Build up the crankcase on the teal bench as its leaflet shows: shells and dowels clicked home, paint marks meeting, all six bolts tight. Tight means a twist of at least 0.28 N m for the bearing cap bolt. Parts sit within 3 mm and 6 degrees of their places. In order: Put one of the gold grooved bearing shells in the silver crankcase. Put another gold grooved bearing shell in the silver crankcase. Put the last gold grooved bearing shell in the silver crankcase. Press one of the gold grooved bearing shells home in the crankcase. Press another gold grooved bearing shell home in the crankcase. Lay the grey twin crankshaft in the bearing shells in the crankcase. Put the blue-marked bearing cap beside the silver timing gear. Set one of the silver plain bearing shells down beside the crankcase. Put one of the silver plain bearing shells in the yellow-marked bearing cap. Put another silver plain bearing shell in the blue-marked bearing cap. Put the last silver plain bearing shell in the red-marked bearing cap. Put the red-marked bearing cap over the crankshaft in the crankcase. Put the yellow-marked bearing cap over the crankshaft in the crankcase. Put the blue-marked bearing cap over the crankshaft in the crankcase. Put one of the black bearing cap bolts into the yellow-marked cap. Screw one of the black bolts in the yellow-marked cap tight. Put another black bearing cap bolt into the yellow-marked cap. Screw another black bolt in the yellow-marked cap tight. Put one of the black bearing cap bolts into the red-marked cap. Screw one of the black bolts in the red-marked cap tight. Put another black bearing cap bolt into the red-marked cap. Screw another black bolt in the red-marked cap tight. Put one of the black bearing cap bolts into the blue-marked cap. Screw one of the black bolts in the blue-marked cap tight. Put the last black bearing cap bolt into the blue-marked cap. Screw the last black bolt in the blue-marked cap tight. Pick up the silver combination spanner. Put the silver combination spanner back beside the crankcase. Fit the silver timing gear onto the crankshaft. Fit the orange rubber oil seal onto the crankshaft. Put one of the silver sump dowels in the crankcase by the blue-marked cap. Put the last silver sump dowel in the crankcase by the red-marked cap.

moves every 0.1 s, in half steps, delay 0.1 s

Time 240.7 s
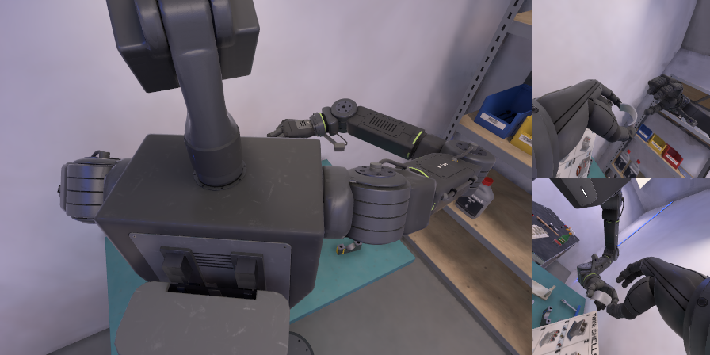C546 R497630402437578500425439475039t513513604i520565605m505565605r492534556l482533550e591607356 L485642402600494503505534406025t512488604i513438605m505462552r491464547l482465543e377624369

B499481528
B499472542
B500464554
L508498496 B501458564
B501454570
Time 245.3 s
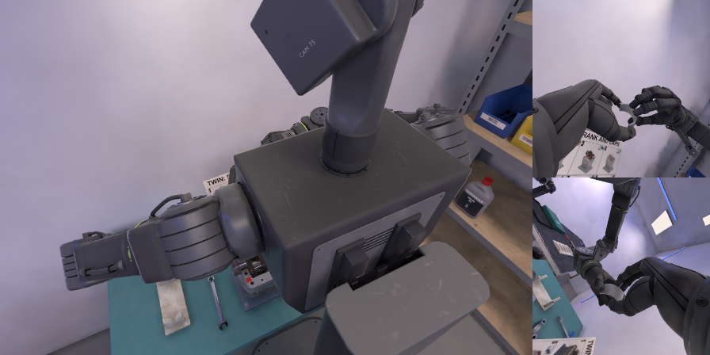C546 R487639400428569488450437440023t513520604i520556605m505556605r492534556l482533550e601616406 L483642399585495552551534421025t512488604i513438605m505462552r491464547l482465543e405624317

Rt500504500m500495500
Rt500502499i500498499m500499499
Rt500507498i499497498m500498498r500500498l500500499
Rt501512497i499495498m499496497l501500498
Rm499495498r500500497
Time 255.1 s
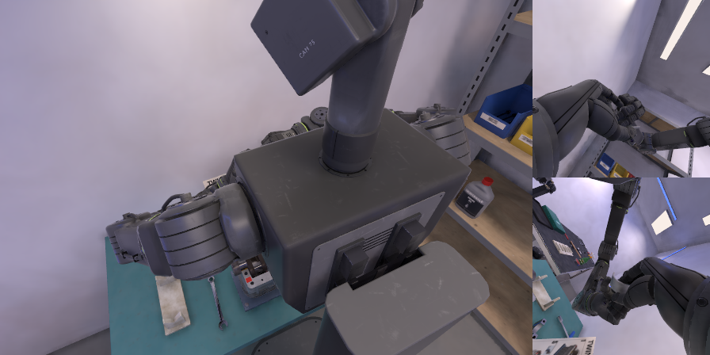C546 R487639400428569488450437440000t513533604i520543605m505543605r492534554l482533549e601616406 L484637398591465478506562422026t512488605i512435606m505464562r492467555l483468549e417632334

Lt501496499i501508499m500500499r499499499l500499499
Rt500499500r500500501l500500501 Lt501491499i502512498m500500497r500500497l500500498
Lt500488498
Rr500500501 Lt500485498i501513498m500500497r500500498l500500498
Lm500500497r500500498l501500498
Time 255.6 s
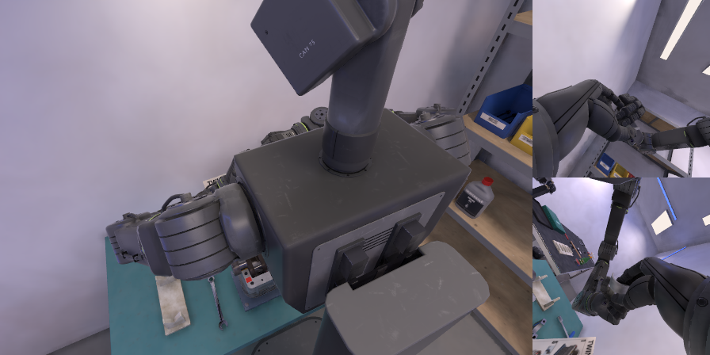C546 R487639400428569488450437440003t512531604i520547605m506547605r492534555l482533550e601616406 L484637398591465478506562422025t512488605i513437605m505463560r492467553l482468548e417632334

Lt502486498r500500498
Lm500500497r500500498l500500498
Lt500503501i499494501m500500505r500500503l500500503
Lt499506502i499491502r499499504
Ri500501500 Lt498507502i499491501l500500503
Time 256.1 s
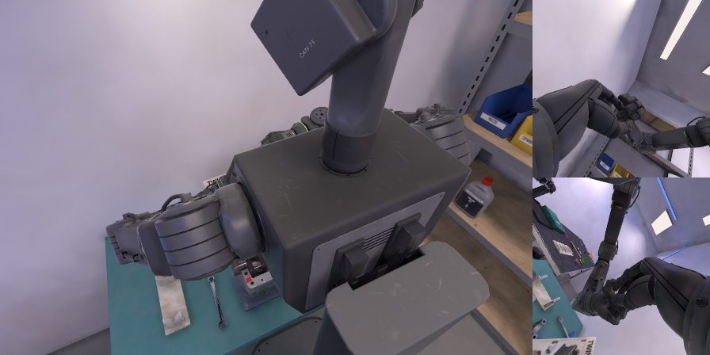C546 R487639400428569488450437440003t512531604i520547605m506547605r492534555l482533550e601616406 L484637398591465478506562422012t514478604i513444605m506464559r492467553l483467547e417632334

Lt499503500i500497500r500500502
Lt500500499i500501500l500500501
Lt500499500
Lt500499500i500501500
hold
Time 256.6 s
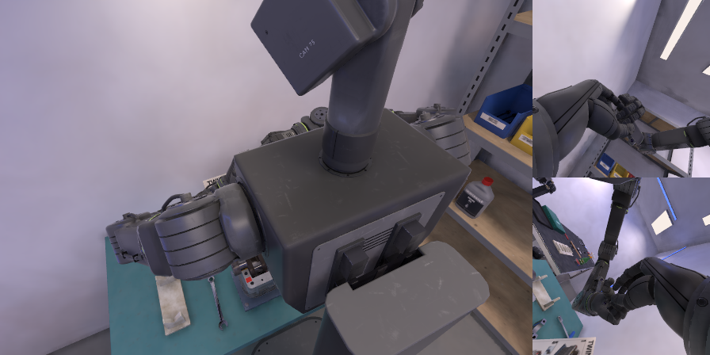C546 R487639400428569488450437440004t512531604i520547605m506547605r492534555l482533550e601616406 L484637398591465478506562422018t512482605i513440606m505463562r492467555l482467550e417632334

hold
hold
hold
hold
R514486500t500495500i500505500m500505500 L486504500498496496500t500504500i500496500e504510490
R528476503t500490500i500510500m500511500 L470512503494490492500t500510500i500490500
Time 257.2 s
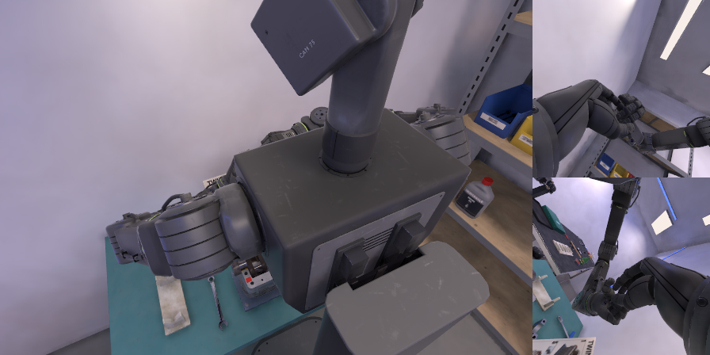C546 R487639400428569488450437440004t512531604i520547605m506547605r492534555l482533550e601616406 L484637398591465478506562422017t513482605i513440606m505463562r492467555l482467550e417632334

R550468511500504496500t500490500i500510500m500511500 L450524503494482496500t500514500i500486500e499518466
R565474518498508492500 L440532500494476506500i500490500
R563506526496514484500 L442534496499476520500
R555544532493520478500 L450532491503480530500
R549574535491524472500 L456530489507482536500
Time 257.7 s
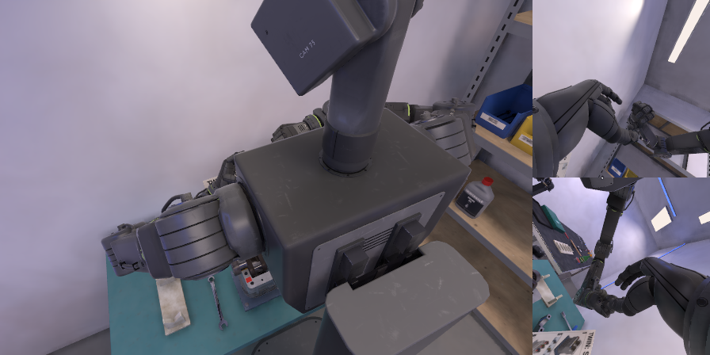C546 R497635403431571490445439443025t512521604i520558605m506559605r492534555l482533550e609610403 L475642399593466490514560421038t512495605i513426606m505463562r492467555l482467550e416634328

R549584535491524470500 L458528489507484540500
R551586533491524470500e522486487 L458528487507486540500
R555586528491524470500 L458526485509486542500
R557582526493526470500 L456526485509486542500
R561582524493526470500 L454526485509486542500
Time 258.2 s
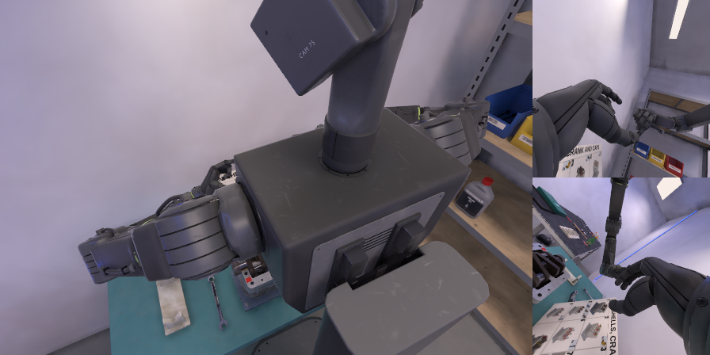C546 R508652410445583496426448457026t512520604i520558605m506559605r492534555l482533550e615608399 L466649397600492501506566425039t512496604i513426606m505463562r492467555l482467550e409629322

R565580522495524472500 L452526485509486542500
R569578520495524472500 L450526485509488542500
R573576516495522472500 L447526484509488542500
R574574514495522470500 L445524484507488542500
R576572512495522472500 L443524482507488542500
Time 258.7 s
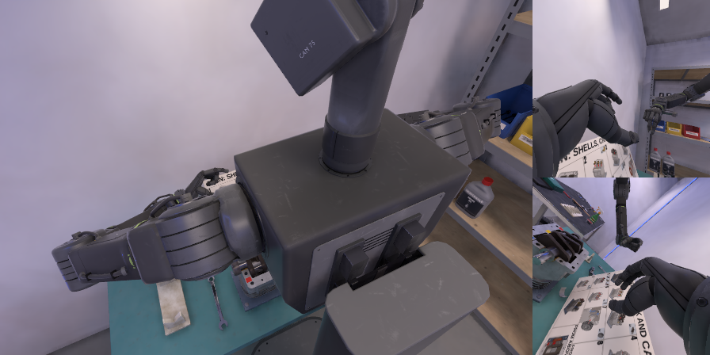C546 R521669416462593500411463474026t512520604i520558605m506559605r492534555l482533550e619606396 L456655395597522511492571430039t512496604i513426606m505463562r492467555l482467550e403622316

R578568510495522472500e514484492 L441522482509488542500
R580566508497522472500 L439522480509490542500
R582564508497520472500 L437522480509490542500
R584562504497520472500 L437520480509490542500
R586562503497518472500 L435518480509490542500
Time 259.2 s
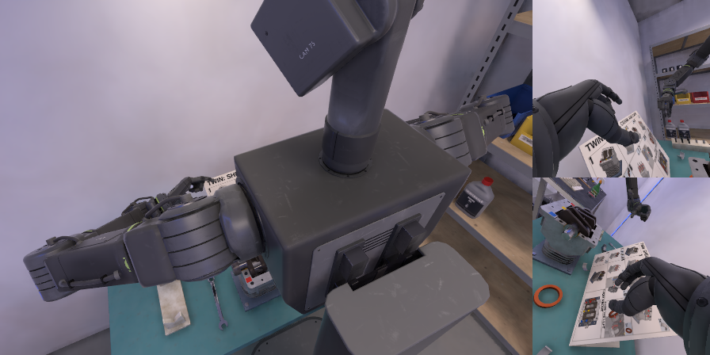C546 R538684418481598501402481489026t512520604i520558605m506559605r492534555l482533550e622603393 L443661392585548521476570433039t512496604i513426606m505463562r492467555l482467550e399615309

R584564500497518474500 L433514478507490544500
R576572500497516478500 L431514476507490544500
R554584498500510484500 L429512474507490544500
R530596499500506490500 L429510474507492542500
R514602498 L427508472507492542500
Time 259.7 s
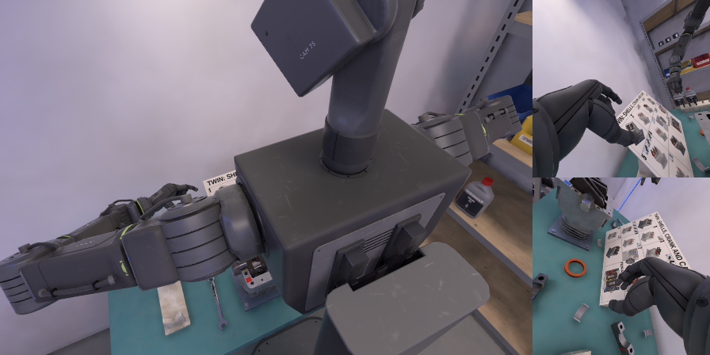C546 R554698419498600500400498501026t512520604i520558605m506559605r492534555l482533550e623604391 L429666388565570530461564434039t512496604i513426606m505463562r492467555l482467550e396609301

R506604498 L427506472507494542500
R502596496 L433504474507494540500
R502584496e464564495 L441502476505494534500
R502566496 L453502479505496528500
R502548498 L466500485503496520500
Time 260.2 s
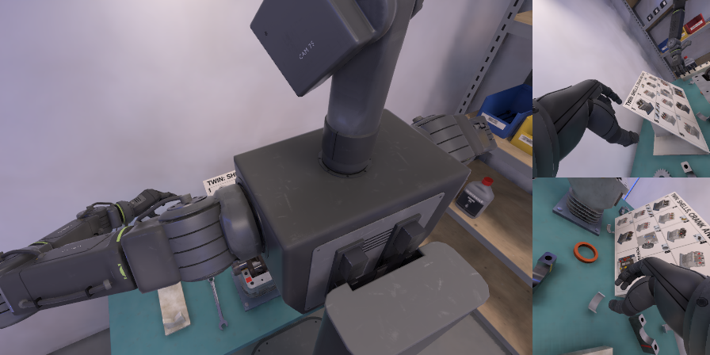C546 R556719419500600500400500502026t512520604i520558605m506559605r492534555l482533550e616618391 L413668383541584536447554435039t512496604i513426606m505463562r492467555l482467550e394602294

R502528498
R500514500 L492498496
L498500496500500502500
hold
hold
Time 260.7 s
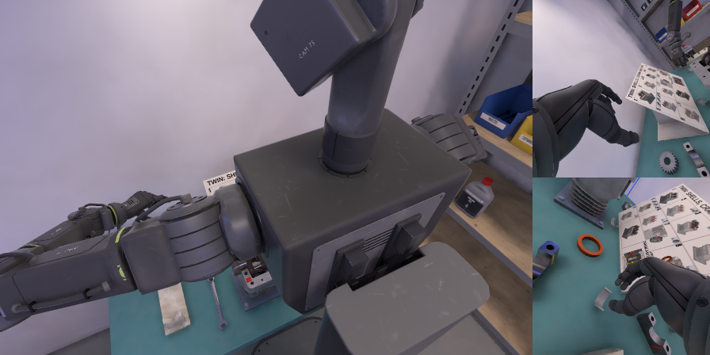C546 R556725419500600500400500503026t512520604i520558605m506559605r492534555l482533550e613623390 L408668381533587538443550435039t512496604i513426606m505463562r492467555l482467550e394600292

L502498498
Rt500499500i500502500m500499500
R502498498t500492501i499509502m499493497
Rt500482502i497520502m499482482
Rt500474499i495524499m499481469
Rt500477497i495520496m499487465
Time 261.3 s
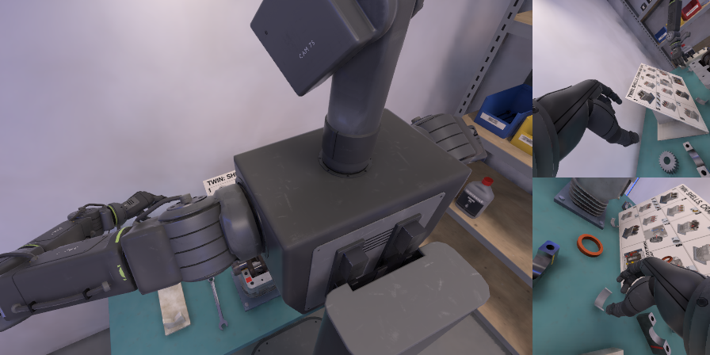C546 R556725419500600500400500503034t512512606i519569607m505550599r492534555l482533550e613623390 L408668381533587538443550435039t512496604i513426606m505463562r492467555l482467550e394600292

Ri497512497
Ri497505498m501499490
Rm501499496
Ri499500500
hold
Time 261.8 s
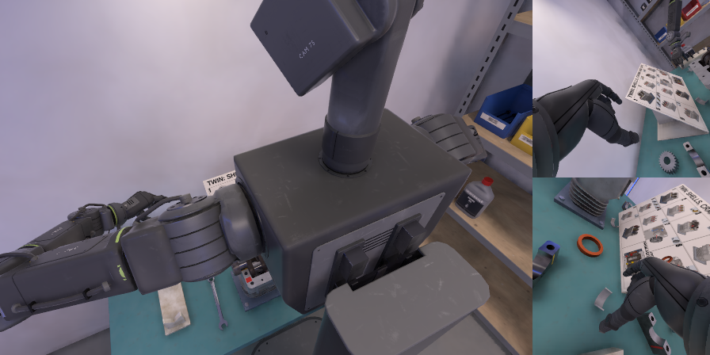C546 R556725419500600500400500503060t512490603i513589604m505537563r492534555l482533550e613623390 L408668381533587538443550435039t512496604i513426606m505463562r492467555l482467550e394600292

hold
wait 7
R500506500t501510501i500496501
R500514500500498500500i500490502
R498526500t500509501
R498534500t500505500i500494500
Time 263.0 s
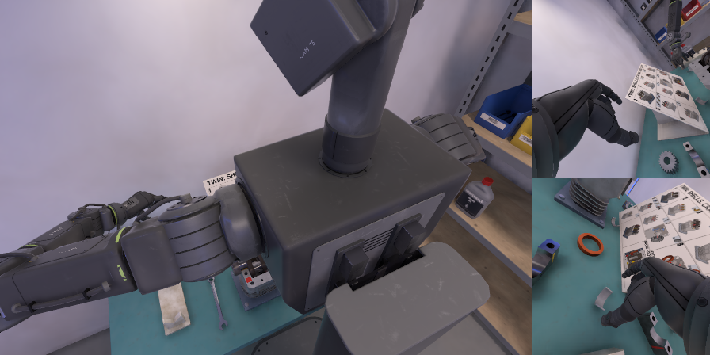C546 R556727419500600500400500502048t513498604i513582605m505536563r492534555l482533550e613624390 L408668381533587538443550435039t512496604i513426606m505463562r492467555l482467550e394600292

R498540500500498500500i500496500
R498542500t500505500i500498500
R498538500502498500500t500501500
R500534500
R502526498
